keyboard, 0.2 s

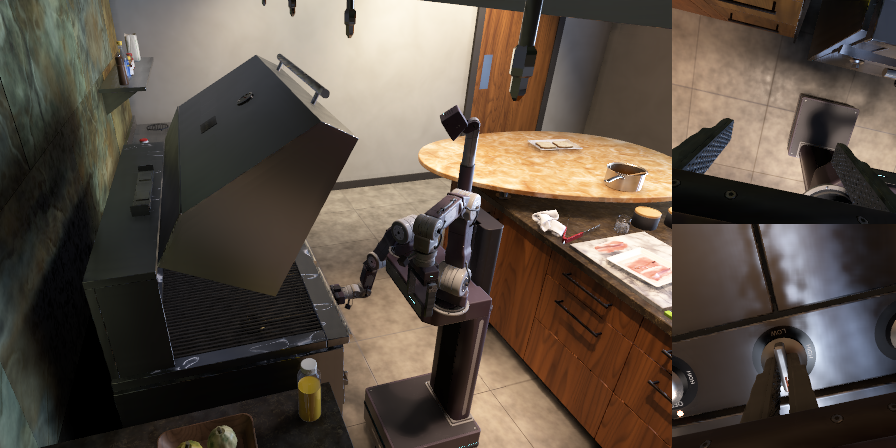R -98 1414 1858, -96 0 -29, 29 0 -96, 11. L 266 895 1166, 0 100 0, -29 0 96, 110. Camera 2082, 0 47 88, 100 -1 0

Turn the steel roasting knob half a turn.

R> x3
